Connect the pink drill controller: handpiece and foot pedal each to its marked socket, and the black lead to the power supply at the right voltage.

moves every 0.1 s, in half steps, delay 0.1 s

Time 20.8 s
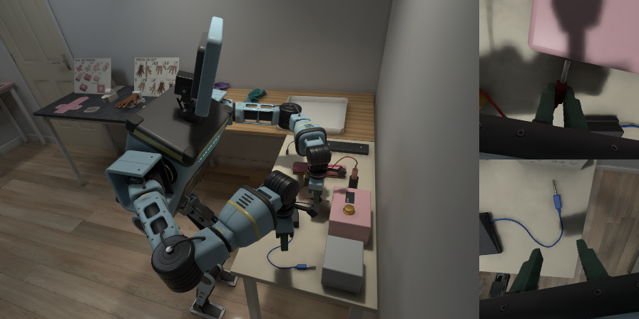C536 R509683388500600500497500400050e447639344 L550708452502600499465500406013e535652528

L506506501
L505504498
hold
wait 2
L502500501
hold
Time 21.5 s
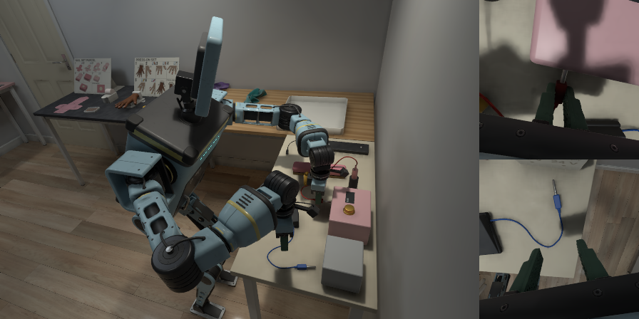C536 R509683388500600500497500400050e447639344 L551709452500600499465500406013e535653527

L504500502
hold
L504498502
L503498499
L503500499
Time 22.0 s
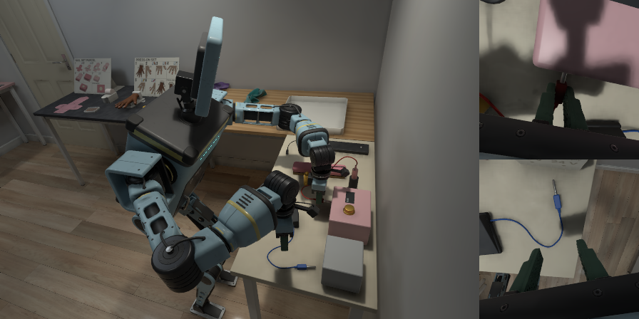C536 R509683388500600500497500400050e447639344 L552709452500600499465500406013e535653528

L504500500
L505500498
hold
L505500498
hold
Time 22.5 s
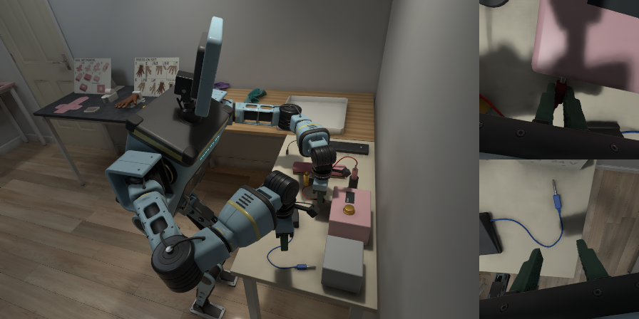C536 R509683388500600500497500400050e447639344 L553709452500600499465500406013e535653527

L506500501
L506500501
L506500501502498501500
L506500501e503492495
L507500499
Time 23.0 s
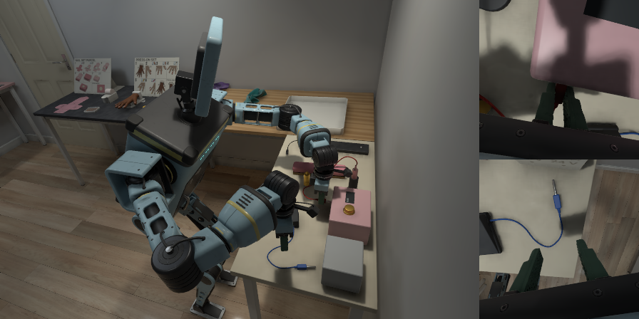C536 R509683388500600500497500400050e447639344 L554709451500600500465500406013e535653526

L506500501
L506500501
L506500501
L507500499
L509500500
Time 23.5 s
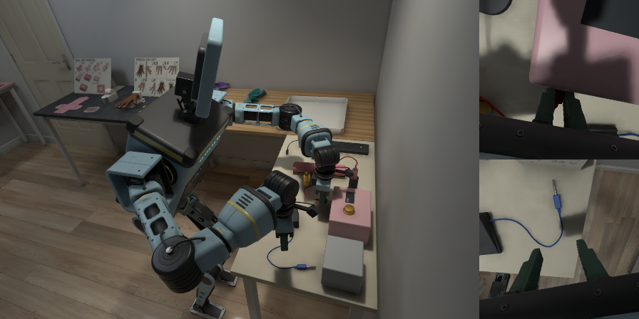C536 R509683388500600500497500400050e447640344 L555709451499600500465500406013e535652525

L509502500
L507502499
L507500499
L507500499
L507500499
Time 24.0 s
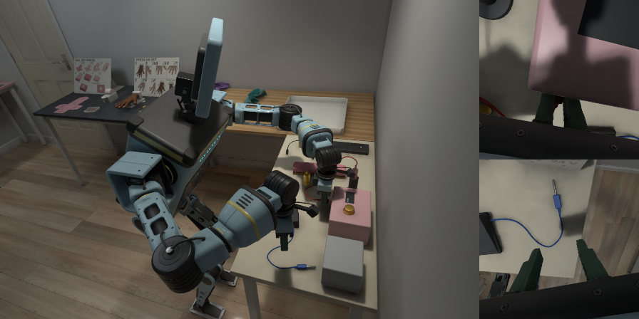C536 R509683388500600500497500400050e447640344 L556709450500600500465500406013e535652524

L509500500
L510500498
L500500500
hold
hold
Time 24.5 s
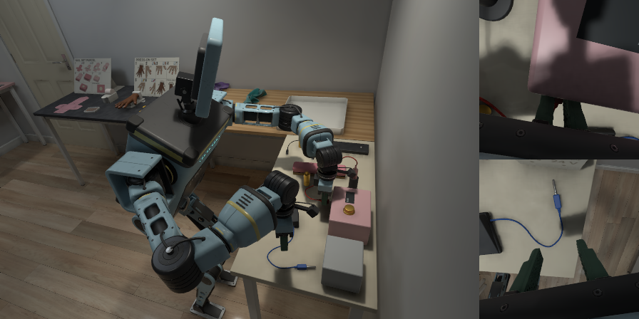C536 R509683388500600500497500400050e447640344 L557709450500600500465500406013e535652524

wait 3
L502500501
hold
L503500499
L504500500
L505500498
L507500499
hold
L510500498499500497500
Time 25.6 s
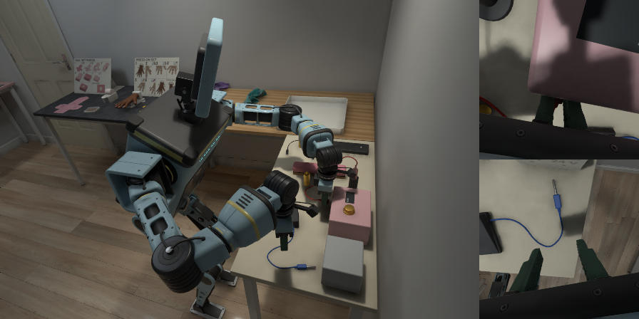C536 R509683388500600500497500400050e447640344 L557709450499600500465500406013e535652523

L512500497
hold
L512500497
L515500496
hold
L512500497
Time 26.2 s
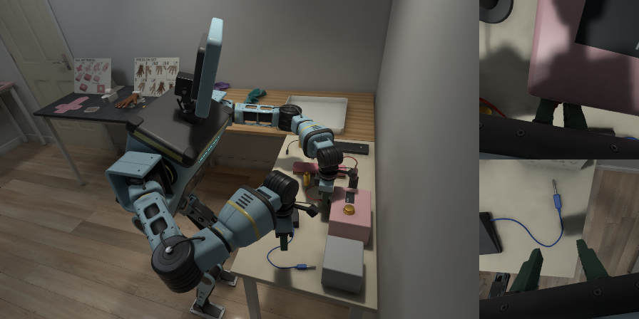C536 R509683388500600500497500400050e447640344 L557709450499600500465500406013e535652523

L512500497
hold
L512500499
L512500497
hold
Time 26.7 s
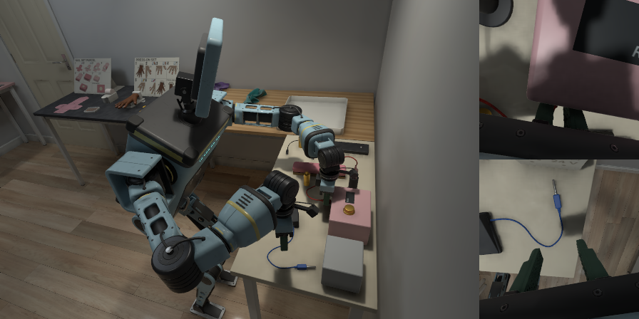C536 R509683388500600500497500400050e447640344 L558709449500600500465500406013e534652522

L512500499
L512500499
L512500499
L510500498
L510500498
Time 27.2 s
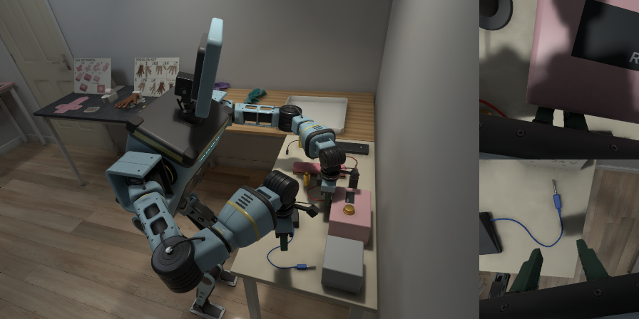C536 R509683388500600500497500400050e447640344 L559709449499600500465500406013e534652522

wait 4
L507500499
hold
L505500498
hold
hold
L503500499
L502500501
L499500502
L497500501
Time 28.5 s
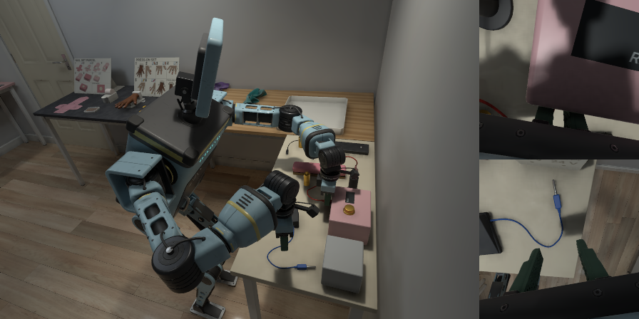C536 R509683388500600500497500400050e447640344 L559709449500600500465500406013e534652522

L496500503
hold
L494500504
hold
hold
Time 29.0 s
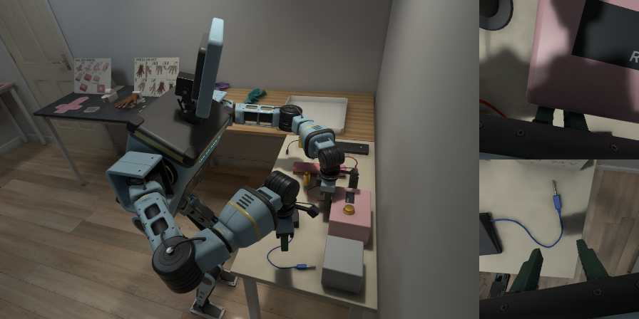C536 R510683388500600500497500400050e447640344 L559709449501600499465500406013e535652523

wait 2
L496500503
L497500501
hold
L499500502502500501515
L499500502502500501511
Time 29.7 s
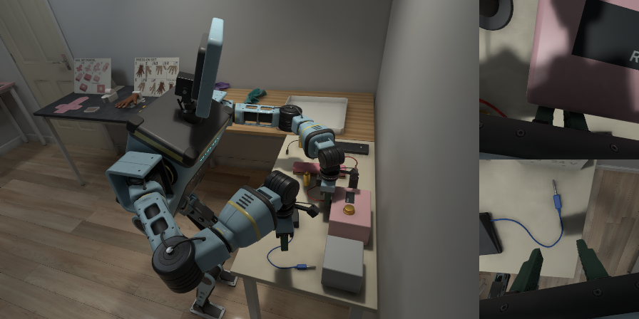C536 R509683388500600500497500400050e447640344 L559709449501600500465500406013e534652522

hold
hold
L500500500500500500508
hold
hold
hold
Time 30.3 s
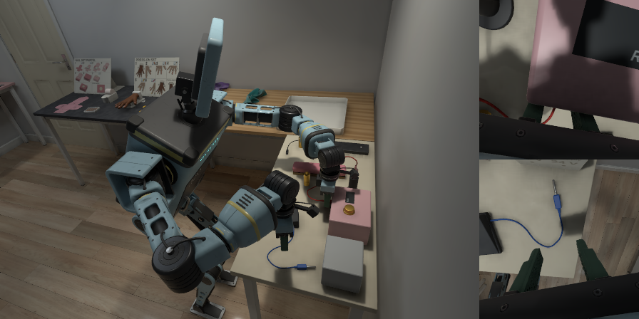C536 R509683388500600500497500400050e447640344 L559709449501600500465500406032e534652522

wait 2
L498494499
R503502499 L497486501
R505502498 L497476501
R507504499500500500503 L496466500
R509506500 L493458501
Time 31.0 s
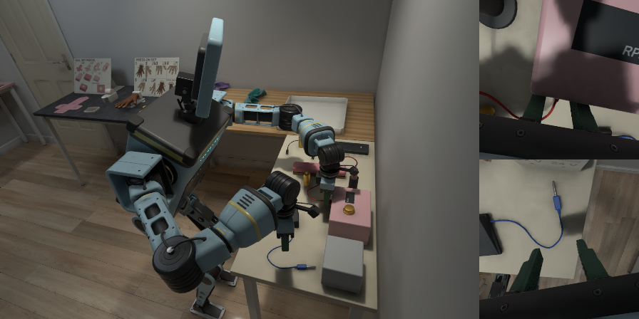C536 R510684388500600500496500400050e447640344 L559705449501600500465500406032e535651523

R510508498500500500494 L491454505500502500500
R512510497500502500500 L490452511498510499500
R514510498 L488454516497522496500e505472527
R514510498 L484458519495528496500
R514510498 L483462523495530496504
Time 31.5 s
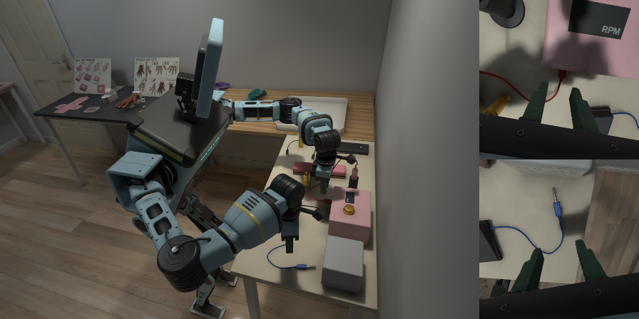C536 R513686387500600500496500400047e449641345 L556693452503600498455500411032e536645526

R514512498 L484466525498530495500
R514514498500502500500 L484470528498530495500
R515514496500502500503 L486476529495532496500
R512514497500502500497 L488482530495532496500
R512514499 L489488528495530496500
